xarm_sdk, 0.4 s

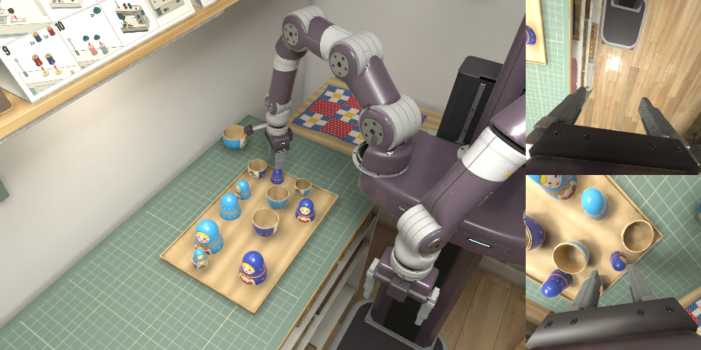R -59 -543 109, 0 1 -100, -62 -79 -1, 48. L 348 -29 299, 0 0 -100, 0 100 0, 94. Base. Camera 861 0 1071, -60 -39 -69, -55 84 0
right.set_servo_cartesian([-58.8, -543.0, 108.8, -179.7, 0.1, -38.2])
right.set_gripper_position(438)
left.set_servo_cartesian([348.0, -28.6, 299.0, 179.9, -0.1, 180.0])
left.set_gripper_position(850)
base.move(0.0, 0.0, 0.0)

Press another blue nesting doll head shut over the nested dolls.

right.set_servo_cartesian([-75.2, -543.7, 71.7, -180.1, 0.1, -40.3])
left.set_servo_cartesian([347.7, -28.8, 299.1, 179.9, -0.1, 180.0])
base.move(0.0, -0.1, 0.0)
